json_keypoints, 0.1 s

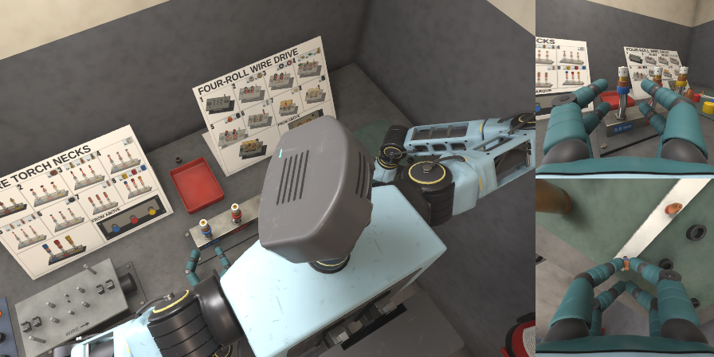R 269 -386 34, 1 0 -100, 65 -76 0, 4, tips 18 -8 131, 19 12 132, -19 6 130, -19 -5 130. L 290 150 120, 90 -38 22, -39 -92 0, 42, tips 19 29 131, 19 -30 132, -19 -29 131, -19 29 131. Base. Camera -88 165 1079, 45 -23 -86, -49 -87 -2
{"right": {"points": [268.0, -385.8, 153.6, 261.3, -376.5, 33.6, 276.7, -394.7, 33.7], "thumb": [18.5, -7.9, 131.4], "index": [18.6, 12.2, 131.9], "middle": [-18.6, 6.2, 130.4], "ring": [-18.6, -4.9, 130.4]}, "left": {"points": [182.1, 195.6, 93.6, 277.9, 121.4, 119.8, 302.1, 178.6, 119.8], "thumb": [18.6, 28.8, 131.1], "index": [18.6, -29.6, 131.5], "middle": [-18.6, -28.6, 131.4], "ring": [-18.6, 28.9, 131.1]}, "base": [0.0, 0.0, 0.000]}

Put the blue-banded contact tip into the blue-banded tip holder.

{"right": {"points": [268.5, -385.8, 161.5, 263.0, -378.0, 41.5, 275.9, -393.3, 41.6], "thumb": [18.5, 2.8, 126.8], "index": [18.6, -5.1, 124.5], "middle": [-18.6, -5.7, 124.4], "ring": [-18.6, 7.7, 123.6]}, "left": {"points": [182.2, 195.5, 93.6, 278.0, 121.4, 119.8, 302.1, 178.4, 119.8], "index": [18.6, -29.2, 131.5], "middle": [-18.6, -28.4, 131.1], "ring": [-18.6, 29.2, 131.1]}, "base": [-0.1, 0.0, 0.000]}
